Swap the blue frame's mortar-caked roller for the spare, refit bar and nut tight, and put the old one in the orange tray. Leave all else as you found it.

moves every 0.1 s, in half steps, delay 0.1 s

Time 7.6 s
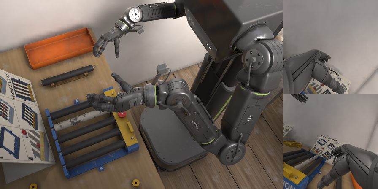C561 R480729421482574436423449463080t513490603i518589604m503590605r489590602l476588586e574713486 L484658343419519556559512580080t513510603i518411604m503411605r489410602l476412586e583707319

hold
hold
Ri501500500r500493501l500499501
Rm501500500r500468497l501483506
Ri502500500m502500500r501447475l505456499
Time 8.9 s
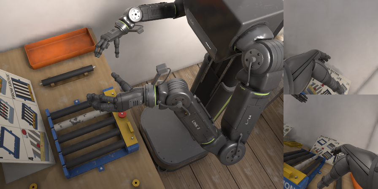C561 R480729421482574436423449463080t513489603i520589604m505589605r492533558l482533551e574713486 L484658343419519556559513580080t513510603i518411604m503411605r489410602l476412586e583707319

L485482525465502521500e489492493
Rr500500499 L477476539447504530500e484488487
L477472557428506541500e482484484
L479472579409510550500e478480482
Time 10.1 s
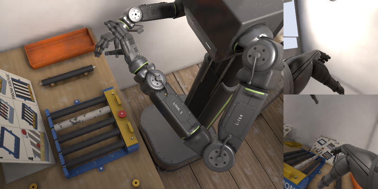C561 R480729422482574436423449463080t513489603i520589604m505589605r492534556l482533550e574713486 L490680400413519545474559423080t513510603i518411604m503410605r489410602l476412586e572695309

L651838514311616591500e471444467
L646822458318638593500e445442480
L613758442336658600500e398434508
L563674454361676605500e352422543
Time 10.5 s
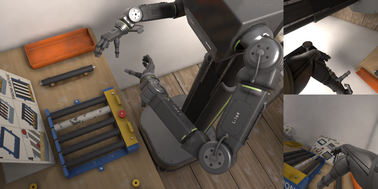C561 R480729421482574436423449463080t513489603i520589604m505589605r492534556l482533550e574713486 L515733401441538571422449463080t513510603i518411604m503410605r489410602l476412586e565686305

L515608462380684600500e329402572
L477568449390682587500e333386589
L449542425392670573500e355378597
L429518403393652559500e383382600
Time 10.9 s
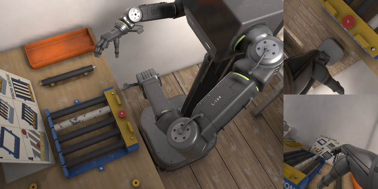C561 R480729422482574436423449463080t513489603i520589604m505589605r492534556l482533550e574713486 L516750393492571570481430569080t513510603i518411604m503410605r489410602l476412586e538669317

L416494393397630548500e411386593
L414476397404608537500e434402584
L418464412417584528500e452416575
L430462430434562523500
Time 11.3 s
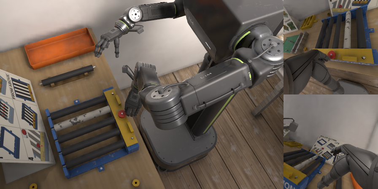C561 R480729422482574436423449463080t513489603i520589604m505589605r492534556l482533550e574713486 L503749374504598521549480585080t513510603i517412604m503410605r489410602l476412586e526652330

L452470454454540514500
L474482475474522509500
L491490489
hold
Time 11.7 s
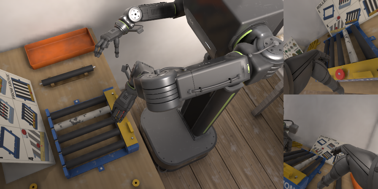C561 R480729422482574436423449463080t513489603i520589604m505589605r492534556l482533550e574713486 L496745367500600500565500576080t513510603i518411604m503410605r489410602l476412586e523647335

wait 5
L504498499
hold
L504498499
hold
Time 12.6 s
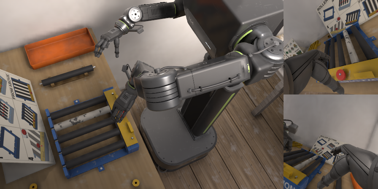C561 R480729422482574436423449463080t513489603i520589604m505589605r492534556l482533550e574713486 L496745367500600500565500576080t513510603i518411604m503410605r489410602l476412586e523647335

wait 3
Li501500500r500511501l500503502
Li502500500m501500500r500533495l501520506
Lm502500500r501551473l505547495
Lr502541457l506551471
Lr502521464l504531461
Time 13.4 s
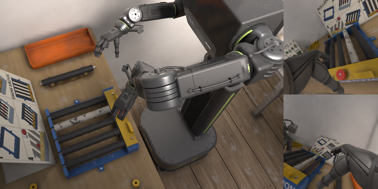C561 R480729422482574436423449463080t513489603i520589604m505589605r492534556l482533550e574713486 L496745367500600500565500576080t513510603i519411604m505410605r490456586l480449588e523647335

Lr501504482l501508473
Ll500499488
L503500500t500499500i500503501m500501500r500500496l500499495
L503512500t500494501i500509501m500507500
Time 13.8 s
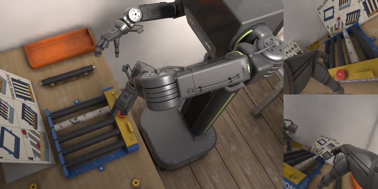C561 R480729422482574436423449463080t513489603i520589604m505589605r492534556l482533550e574713486 L496745367500600500565500576080t513511603i520411604m505410605r492466559l482467552e523647335

L506528501500498500500t500488501i500514501m500512500
L507542499t500485501i500512500m500512500r500500499
L507550499t500487500i500510500m500512500
L506548501t500490500i500504500m500511500e507552497
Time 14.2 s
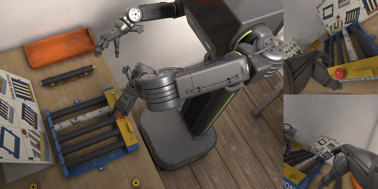C561 R480729422482574436423449463080t513489603i520589604m505589605r492534556l482533550e574713486 L497750367500600500564500577060t513497605i519426605m505423605r492466556l482467550e523652337

L503542500i500504500m500505500e509552495
L503528497t500498500i501500500m500501500e510538490
L503516497t500489499i500505500m500504499r500500498l500500499
Lt500499500i500502500m500502500r500500499l501500500
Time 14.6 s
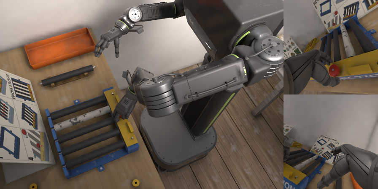C561 R480729422482574436423449463080t513489603i520589604m505589605r492534556l482533550e574713486 L497757367500600500564500577047t513490605i520430606m505430605r492466556l482467550e524659336

Lt500491499i500505499m500505499r500500499l500500499
Lt500504500i500500499m500500501r500500501l500500501
Li500499500
Lt500502500i500503500m500503500
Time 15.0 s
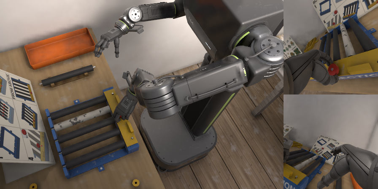C561 R480729422482574436423449463080t513489603i520589604m505589605r492534556l482533550e574713486 L497757367500600500564500577041t513486604i520433605m505433605r492466555l482467550e524659336

Lt500500501i500510501m500509500
L500498500t500493500i500502500m500503499l500500499
Lt500499500i500501500m500501500
Lt500495500i500504500m500504500
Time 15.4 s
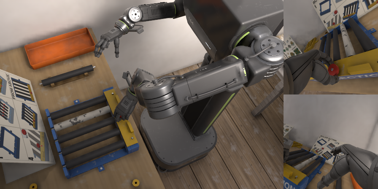C561 R480729422482574436423449463080t513489603i520589604m505589605r492534556l482533550e574713486 L497757367500600500564500577033t513484605i520438605m505438605r492466556l482467550e524659336

L503498500t500501500i500505500m500504500l501500500
L503498500502488499500i500505500m500505500
L503498500502446499500t501484496i499507498m500506498r500500499
L503500500500402500500t503467489i498515495m499513494r500500497l500500498e492520540
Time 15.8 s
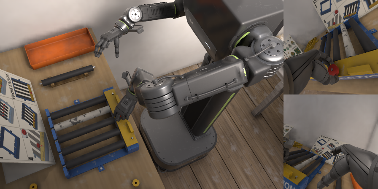C561 R480729422482574436423449463080t513489603i520589604m505589605r492534556l482533550e574713486 L497757367500600501557499582029t512483604i520442605m505442605r492466556l482467550e524660336

L504498499500374500500t506457480i497520492m499519491e482510566
L503498500497362500500t506460481e481496575
L502498499499360498500i498521492r500500498l501500498e485496567
L502498499499358498500t505463484i499519493m500517493r500500498e490502554
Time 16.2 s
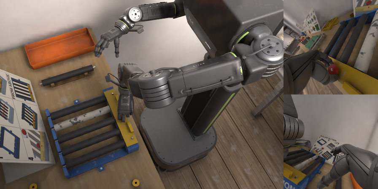C561 R480729422482574436423449463080t513489603i520589604m505589605r492534556l482533550e574713486 L497757367501600500484500599025t512481604i519443605m504443604r492466553l482467547e522661347

L502498499500358500500t504468488i499516495m500514495r500500498l501500498e496506537
L502498499500358500500t504474491i498513496m500511496r500500498l500500498e499512521
L502498499500358500500t505479494i498510497m500509497r500500498e504518502
L502498499500358500500t505484496i498507498m500506498r500500498l500500498
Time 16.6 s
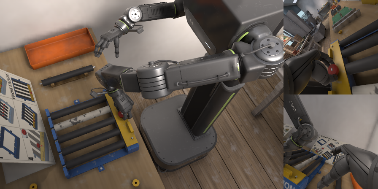C561 R480729422482574436423449463080t513489603i520589604m505589605r492534556l482533550e574713486 L497757368500600501417500555026t511481604i521443605m505443605r492467550l482467545e521662351

L502498499500358500500t504487498i498506499m500505499r500499498l500499498e518532446
L500498497500358500500t503488498m500506498e528536420
L502498496500358500500t502485497i499509498m500507498
L502500496500358500500t502482495i499511497m500509497r499499499l500499500
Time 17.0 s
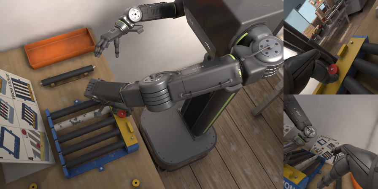C561 R480729422482574436423449463080t513489603i520589604m505589605r492534556l482533550e574713486 L497757368500600500403500476027t513482605i520442605m505442605r492466548l482466543e525667340

L502500496500358500500t503478493i498512496m500510496e552510386
L502500496502358499500t504476493i498513497m499511496e567516379
L502498496502356499500t504474492i498513496m499512495r500499499
L502498496501356502500t505472490i498514495m499513495
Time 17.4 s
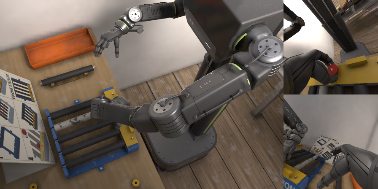C561 R480729422482574436423449463080t513489603i520589604m505589605r492534556l482533550e574713486 L497757368500600499452500412026t512481604i520442605m505443605r491465547l482465543e534669321

L502498496501358502500t505473491i498514496m500512496
L505498496501368502500t505474492
L505498496503396500500t504475492
L504498499503426500500t504477493i498513496m500511496
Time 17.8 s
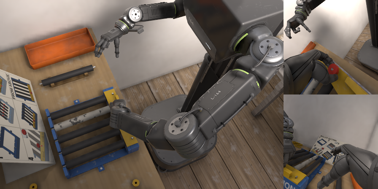C561 R480729422482574436423449463080t513489603i520589604m505589605r492534556l482533550e574713486 L497757368501600499526499403026t512481604i521442605m505442605r491464547l482465543e541662310

L504498499503448500500t504480494i498511497m500509497
L504498499501456502500t504482495i498510497m500508497
L504498499501458502500t504484496
L503498500501458502500e471466528
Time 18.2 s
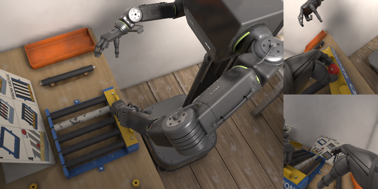C561 R480729421482574436423449463080t513489603i520589604m505589605r492534556l482533550e574713486 L497757368500600501553500415027t512481604i520442605m505442605r491464547l482465543e537655312

L504498502500444500500t503483496m500509497e482480519
L501498502498414501500t504478493i498512496m500511496e493496508
L504498499497384500500t504474492i498513497e512530490
L504498499496366498500t505472491i499511497e532574479
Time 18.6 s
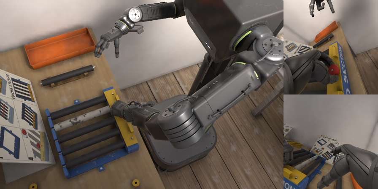C561 R480729421482574436423449463080t513489603i520589604m505589605r492534556l482533550e574713486 L496757368499600502585502447026t512483605i520444605m506444605r491464547l482465543e536654314

L506498498497360497500e552616478
L506500498497360497500t505473492m499508497
L506500498497360497500t506475493i498509497m499508497e516606533
L507500502499358496500t505478494i498509497m499507497e458542578
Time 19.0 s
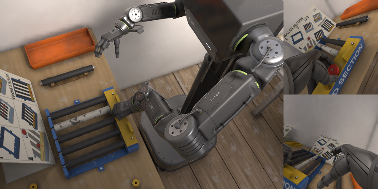C561 R480729421482574436423449463080t513489603i520589604m505589605r492534556l482533550e574713486 L496757367500600501597499525026t513482605i520443605m505444605r491464547l482465543e542671313

L507500505499358498500t504481495i498508498m500506498e400460625
L504498502497358500500t503483496e385420650
L500496500493378501500t503482495i499512497m500509497e410428637
L500496500494420499500t503476492i498516495m500513495
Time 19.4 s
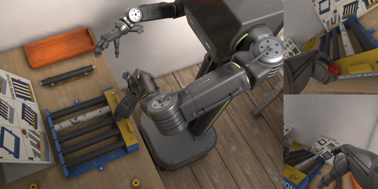C561 R480729422482574436423449463080t513489603i520589604m505589605r492534556l482533550e574713486 L497757367500600502549498587026t513481604i520441605m505442605r491464547l482465543e526664333

Lt503474491
Lt504474491
Lt505473491
L500498500498500501500
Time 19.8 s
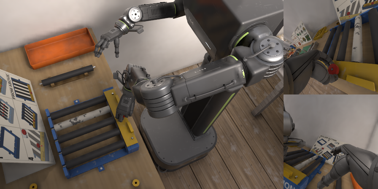C561 R480729422482574436423449463080t513489603i520589604m505589605r492534556l482533550e574713486 L497757367501600501534499594026t513481604i520442605m505443605r491464547l482465543e524662338

Lt504474491m500511496
Lt504476492i499513496m500510496
Lt503481495i499510498m500508498
Lt501493499i499504499m500503499
L501498502t500501500i499500500m500499500
Lt500501500i500499500
Lt500501500i500498500m500499500
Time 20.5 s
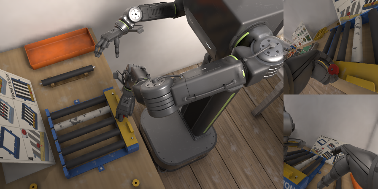C561 R480729422482574436423449463080t513489603i520589604m505589605r492534556l482533550e574713486 L497757368500600500534500594030t512483605i520440605m505441605r491464547l482465543e524662338

Lt500502500i500498500m500498500
Lt500505500i500495500m500495500r500500501l500500501
Lt500507500i500493500m500491500r500500503
Lt500505500i500495500m500493500r500501503l500502504
Lt500502500m500497500r500502505l500501503
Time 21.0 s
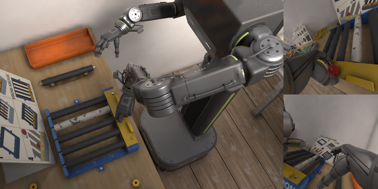C561 R480729422482574436423449463080t513489603i520589604m505589605r492534556l482533550e574713486 L497757368500600500534500594044t512489605i520433605m505433605r492465550l482466545e524662339

Lr500501504
Ll500500501
L502500499500506500500r500500502l500500501
L502500499500542500500r500500502e505492481
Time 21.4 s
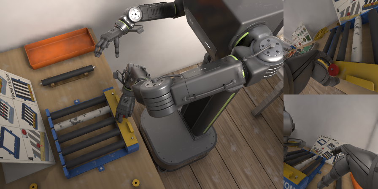C561 R480729422482574436423449463080t513489603i520589604m505589605r492534556l482533550e574713486 L497757368500600500535500594044t512490605i520433605m505432605r492466554l481466547e524662338

L502500499502586499500l501500501e516492451
L504500499503620500500r500500501l501500501e536502414
L506500498503636500500l500500501e557514389
L507498499501640502500l500500501e575520377
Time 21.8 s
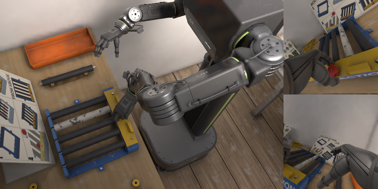C561 R480729422482574436423449463080t513489603i520589604m505589605r492534556l482533550e574713486 L497757368501600500581499559044t512490605i519433605m505432605r492466555l482466548e529662327

L504496499501642502500e579512387
L503498500503642503500
L502498499503644503500e531456446
L504498499503644503500
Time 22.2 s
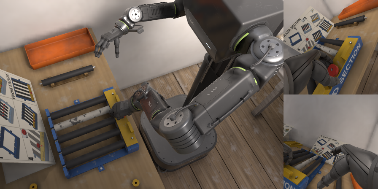C561 R480729421482574436423449463080t513489603i520589604m505589605r492534556l482533550e574713486 L497757368501600500598499481044t512490605i519433605m505432605r492466555l482466549e539661312

L503498497501644502500
L503498497502642499500
L505498496502642499500
L503496497502642499500e475508533
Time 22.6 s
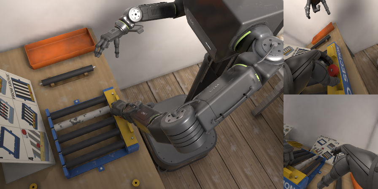C561 R480729422482574436423449463080t513489603i520589604m505589605r492534556l482533550e574713486 L497757368500600500552500414044t512490605i519433605m505432605r492466555l482466549e536654314

L504496499502642499500e481538534
L505498496499642498500e485562538
L505502496497642500500m501498500e485576551
L502502493497640500500e479574569
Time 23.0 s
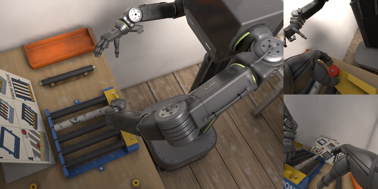C561 R480729422482574436423449463080t513489603i520589604m505589605r492534556l482533550e574713486 L497756368499600501471501404044t512490605i519433605m505433605r492466555l482466549e533662319

L503500495497640500500
L503500497497640500500
L503498500499642498500
L501498502499642498500e453486620
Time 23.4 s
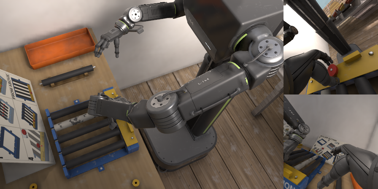C561 R480729422482574436423449463080t513489603i520589604m505589605r492534556l482533550e574713486 L497757367499600501410500456044t512490605i519433605m505432605r492466555l482466549e527668334

L500496503497642500500e458466614
L500496500497642500500
L502496499497642500500
L503498497499642498500e490478532
